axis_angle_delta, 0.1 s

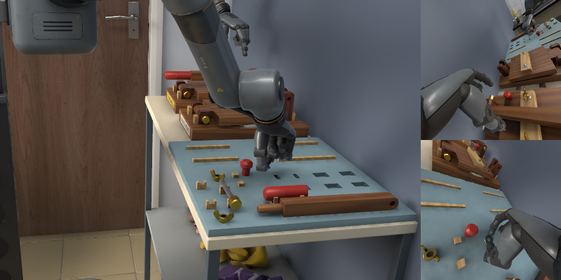R 433 -366 843, -1 0 -100, 84 54 -1, 6, tips 17 29 108, 25 59 109, 6 44 66, -13 41 59. L 652 234 979, 8 -19 -98, -38 90 -21, 56, tips 17 3 124, 28 -95 125, 6 -44 75, -13 -41 66. Base. Camera -91 -1167 1246, 41 85 -34, 91 -41 6

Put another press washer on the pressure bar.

right position: 2.1 3.1 0.9; rotation: 0.15 -0.86 -0.49 0.5; gripper: 0.0; thumb: 0.0 0.4 -0.1; index: -0.1 -0.4 -0.2; middle: 0.0 0.0 -0.1; ring: 0.0 0.0 0.0
left position: 0.0 0.0 0.0; gripper: 5.6; thumb: 0.1 -0.1 0.0; index: 0.0 -0.1 0.0; middle: 0.0 0.0 0.0; ring: 0.0 0.0 0.0
base: 0.0 0.0 0.0
